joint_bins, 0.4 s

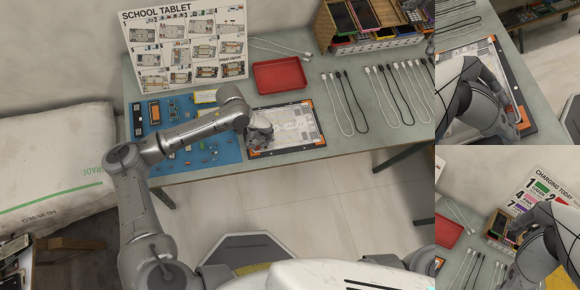R joints 83 81 -42 96 -95 92 -146, 592 -325 465, 0 0 -100, 100 0 0, 104, tips 9 -10 133, 25 112 135, 7 113 135, -11 113 131. L joints 52 33 -59 105 84 -71 -3, 500 -14 29, -37 8 -92, -13 98 13, 4, tips 17 -36 123, 18 -66 124, 7 -47 73, -11 -44 65. Torso joints 731. Base. Camera 159 132 956, 36 -1 -93, -6 -100 -1

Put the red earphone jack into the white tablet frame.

128 128 128 128 128 128 128 255 128 128 128 128 128 128 128 128 128 128 128 128 126 127 130 122 135 128 127 0 128 128 128 128 128 128 128 128 128 128 128 128 128 128 128 128
